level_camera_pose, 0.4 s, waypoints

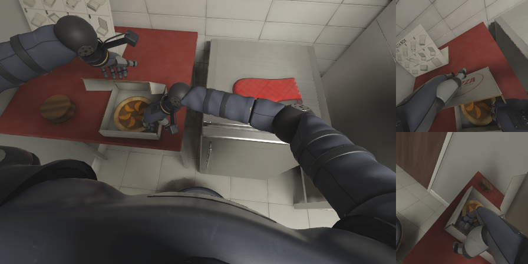R -155 629 300, 1 100 -1, -100 1 2, 40, tips 15 19 125, 21 74 126, 4 74 125, -13 75 122, -28 76 110. L -243 467 378, 6 97 -25, 21 -26 -94, 0, tips 64 -95 80, 23 -80 105, 5 -84 111, -13 -78 106, -32 -69 91. Base. Head 11 66. Camera 1523, 0 91 41, 100 0 0
R461657325501600499400501502040t500500500i500500500m500500500r500500500l500500500 L439617345506597475521474406000t500500500i500500500m500500500r500500500l500500500 B500500500 E500500

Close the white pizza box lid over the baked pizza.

R461655325501600500400501502039t500499500m500499500 L440617344t501501500r500500499 E503498
